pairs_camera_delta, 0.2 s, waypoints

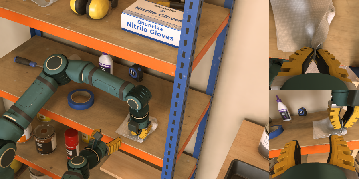R -98 179 1395, 44 -43 79, 89 32 -33, 61. L 20 163 1422, 3 69 72, 87 34 -35, 1. Camera 2006, 4 -78 -63

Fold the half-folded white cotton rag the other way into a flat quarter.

R: position x=+0 y=+0 z=+0 grip=-2 | L: position x=+4 y=+2 z=-2 grip=+1
